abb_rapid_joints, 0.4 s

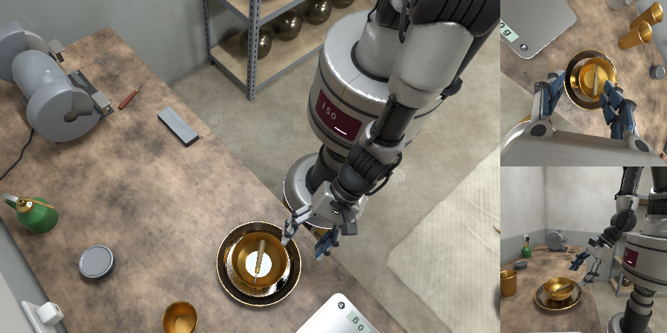R joints -32 47 129 -146 30 -38, 462 187 147, 55 2 -84, 48 -82 30, 76. Torso joints 205. Camera 751 290 974, -34 -35 -87, -76 65 3
MoveAbsJ [-32.1,46.6,129.1,-145.8,29.5,-37.5], vmax, fine, tool0;
g_MoveTo 76.0;
Set_torso [205.0];

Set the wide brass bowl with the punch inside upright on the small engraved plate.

MoveAbsJ [-33.0,42.2,131.6,-142.4,27.8,-40.4], vmax, fine, tool0;
g_MoveTo 79.7;
